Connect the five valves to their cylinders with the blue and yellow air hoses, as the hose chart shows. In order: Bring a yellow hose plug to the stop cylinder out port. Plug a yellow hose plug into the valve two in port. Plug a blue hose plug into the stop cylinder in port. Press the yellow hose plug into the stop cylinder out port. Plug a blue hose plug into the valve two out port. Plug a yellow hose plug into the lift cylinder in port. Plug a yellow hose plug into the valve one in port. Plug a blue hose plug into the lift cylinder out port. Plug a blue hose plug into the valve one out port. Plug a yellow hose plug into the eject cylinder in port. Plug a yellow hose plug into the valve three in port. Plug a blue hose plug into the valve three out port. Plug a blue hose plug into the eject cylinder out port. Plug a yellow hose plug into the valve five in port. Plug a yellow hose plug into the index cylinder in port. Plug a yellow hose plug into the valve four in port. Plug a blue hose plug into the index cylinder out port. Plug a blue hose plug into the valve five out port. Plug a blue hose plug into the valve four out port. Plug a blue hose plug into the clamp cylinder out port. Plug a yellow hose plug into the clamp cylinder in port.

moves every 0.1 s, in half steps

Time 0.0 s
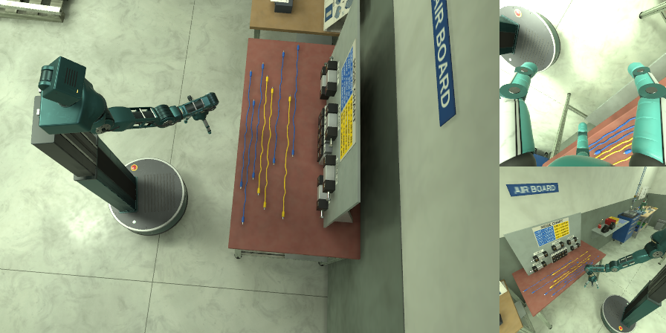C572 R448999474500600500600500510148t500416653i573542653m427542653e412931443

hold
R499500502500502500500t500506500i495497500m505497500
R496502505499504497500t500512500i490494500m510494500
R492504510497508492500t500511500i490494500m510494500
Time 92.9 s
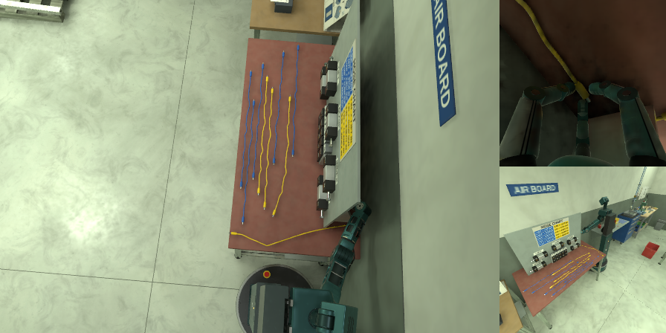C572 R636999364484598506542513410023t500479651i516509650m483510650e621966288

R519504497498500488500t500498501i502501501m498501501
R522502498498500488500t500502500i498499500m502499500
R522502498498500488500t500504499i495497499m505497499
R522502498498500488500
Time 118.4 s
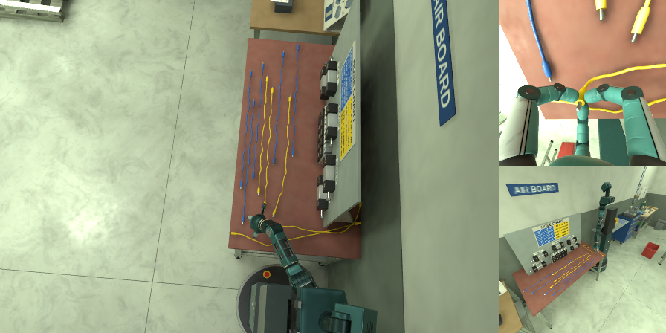C572 R525999331490599504573510433011t500484635i510506635m488507636e571949258

R490526513499500502500m502497498
R489526511499498504500m502497498
R489524511499498504500i499498499m502497498
R493524506497500501500i499498499m502497499
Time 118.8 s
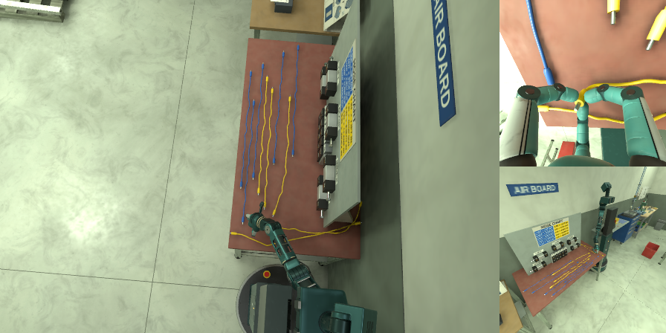C572 R523999333488599503574511433011t500484635i510506635m488507635e568945264

R495520502i499498499m502497499
R496514500497500501500i499498499m502497498
R497508501i500499500m503496498
R500502500i501499501m503496497
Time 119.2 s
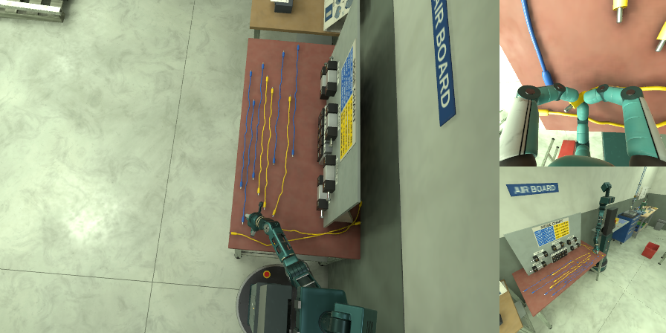C572 R522999334488599501574510433012t500484636i510506634m487508637e567943268

Ri501500501m503496497
Ri502500502m503496497
Ri502500502m503496497
Rt500502499i502500502m502497498
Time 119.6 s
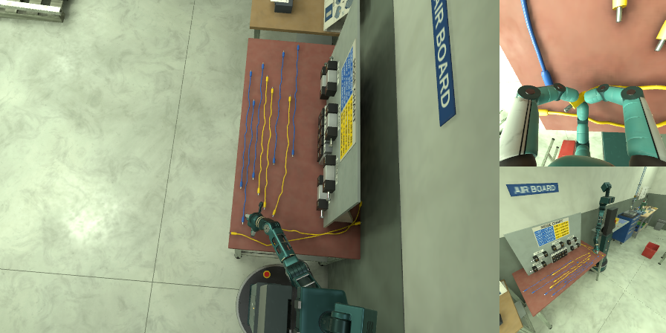C572 R522999334488599501574510433012t500484636i510506635m487508637e567943268

Rt500501500i500499500m501499499
Rt500499500m499500500
Rt500498500i500500499m499501500
Rt500498500i501501499m498501500
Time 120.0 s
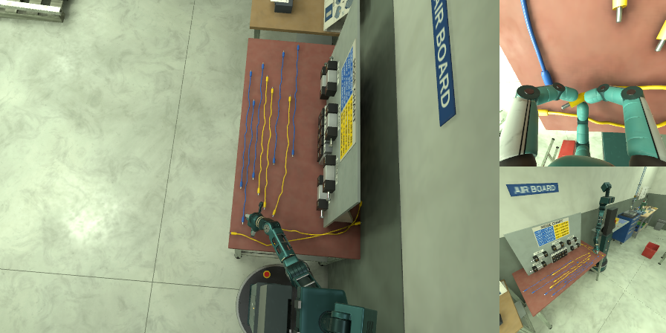C572 R522999334488599501574510433014t500483636i511506635m486508637e567943268

Rt500497500i503502500m497501500
Rt500493500i508505501m494504500
Rt500488502i513507502m490506500
Rt500491501
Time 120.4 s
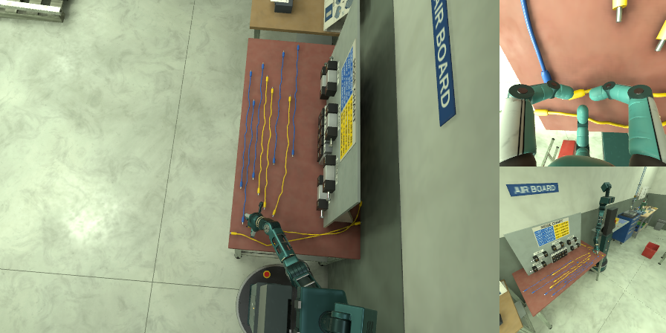C572 R522999334488599501574510433033t500474637i520511636m479512637e567943268

Ri508504501
Rt500499499
hold
hold
R500496500
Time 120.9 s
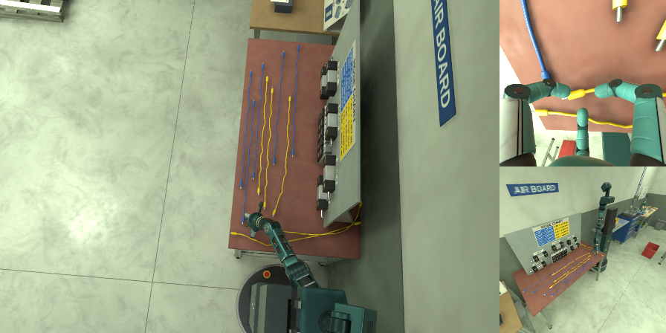C572 R522999334488599501574510433041t500471636i525514636m475514637e567943268

R500490500
R501478498
R502468494499498497500
R503456493500498496500
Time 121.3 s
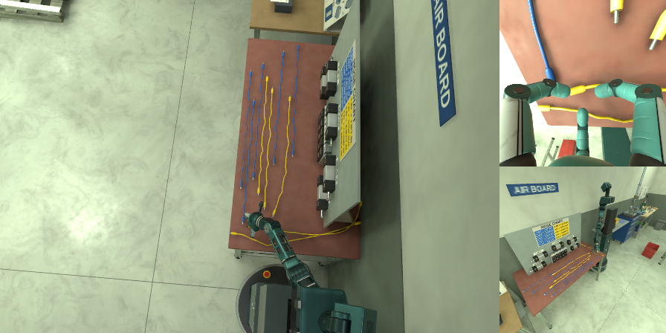C572 R522999333488599501574510433041t500471636i525514636m475514637e568945265

R504450491500496496500
R506442490500496496500
R510438487500494496500
R511432478498492495500
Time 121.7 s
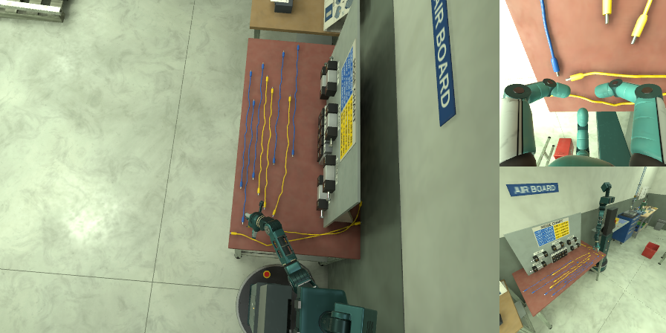C572 R524999331491600501576508436041t500471636i525514636m475514637e570948260

R514428471498490493500
R515426463498486493500
R517426457498484493500
R517428457498482493500
